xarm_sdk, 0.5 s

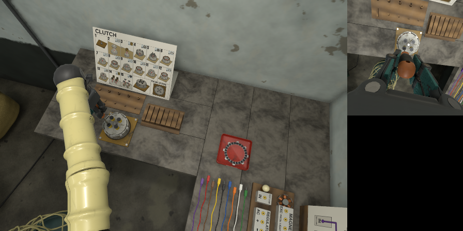R 763 -143 269, 3 -2 -100, 2 -100 2, 31. Base. Camera 543 -581 1071, 37 17 -91, 41 -91 0
arm.set_servo_cartesian([762.7, -142.6, 269.3, 178.8, -1.9, 1.0])
arm.set_gripper_position(234)
base.move(0.0, 0.0, 0.0)

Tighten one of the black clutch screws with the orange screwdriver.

arm.set_servo_cartesian([764.2, -140.5, 265.8, 178.2, -1.8, -59.4])
arm.set_gripper_position(0)
